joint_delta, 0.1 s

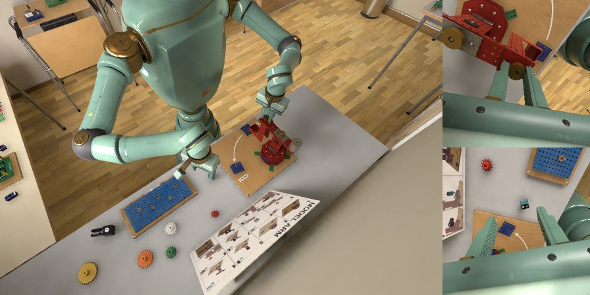R joints 77 56 -72 109 121 -118 -19, 445 -282 233, 0 0 -100, -94 -34 0, 59. L joints 69 18 -64 98 123 -141 -137, 445 65 221, -2 0 -100, -99 -14 2, 22. Torso joints 389. Base. Camera 703 -434 913, -36 34 -87, 70 71 -1

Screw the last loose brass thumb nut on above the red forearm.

L501500499499501500501479 B500500500
